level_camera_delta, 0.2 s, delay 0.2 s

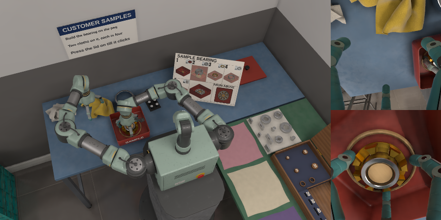R -212 1532 850, 0 100 0, -64 0 -77, 102, tips 0 -66 146, 45 28 147, -49 30 146. L -429 1410 914, 0 100 0, 81 -1 58, 134, tips 0 75 146, 65 -37 147, -65 -37 147. Base. Camera 1560, 0 84 54, 100 -1 0

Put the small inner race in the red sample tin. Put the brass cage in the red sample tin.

R500500500500500500507t500506501i512503500m495501500 Lt500500500i500500500m500500500 B500500500
